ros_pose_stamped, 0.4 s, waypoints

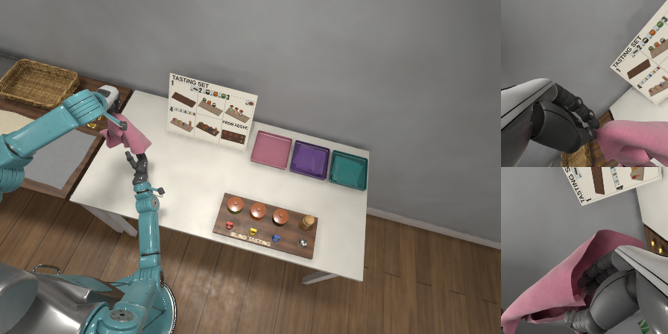R 589 13 1131, 24 43 87, 89 26 -37, 37, tips 15 21 124, 21 73 125, 4 72 125. L 620 34 1313, 8 28 -96, -98 -17 -13, 0, tips 15 -44 123, 26 -52 125, 3 -53 124. Base. Camera 171 -463 2051, 46 3 -89, 25 -96 10
right_pose: {position: {x: 0.5885, y: 0.0131, z: 1.1312}, orientation: {x: -0.252, y: -0.025, z: -0.551, w: 0.795}}
right_gripper: {position: 0.0366}
right_thumb: {thumb_x: 0.0150, thumb_y: 0.0208, thumb_z: 0.1243}
right_index: {index_x: 0.0213, index_y: 0.0727, index_z: 0.1250}
right_middle: {middle_x: 0.0041, middle_y: 0.0721, middle_z: 0.1248}
left_pose: {position: {x: 0.6198, y: 0.0340, z: 1.3132}, orientation: {x: -0.761, y: 0.632, z: 0.059, w: 0.132}}
left_gripper: {position: 0.0000}
left_thumb: {thumb_x: 0.0148, thumb_y: -0.0437, thumb_z: 0.1226}
left_index: {index_x: 0.0258, index_y: -0.0519, index_z: 0.1247}
left_middle: {middle_x: 0.0034, middle_y: -0.0527, middle_z: 0.1235}
base: {forward: 0.0000, left: 0.0000, turn_left: 0.000}

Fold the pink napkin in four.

right_pose: {position: {x: 0.5926, y: 0.0203, z: 1.1477}, orientation: {x: -0.252, y: -0.025, z: -0.551, w: 0.795}}
right_gripper: {position: 0.0369}
right_thumb: {thumb_x: 0.0151, thumb_y: 0.0207, thumb_z: 0.1243}
right_index: {index_x: 0.0212, index_y: 0.0731, index_z: 0.1252}
right_middle: {middle_x: 0.0041, middle_y: 0.0721, middle_z: 0.1249}
left_pose: {position: {x: 0.6196, y: 0.0338, z: 1.3135}, orientation: {x: -0.761, y: 0.632, z: 0.059, w: 0.132}}
left_thumb: {thumb_x: 0.0185, thumb_y: -0.0639, thumb_z: 0.1129}
left_index: {index_x: 0.0197, index_y: -0.0382, index_z: 0.1178}
left_middle: {middle_x: 0.0046, middle_y: -0.0474, middle_z: 0.1209}
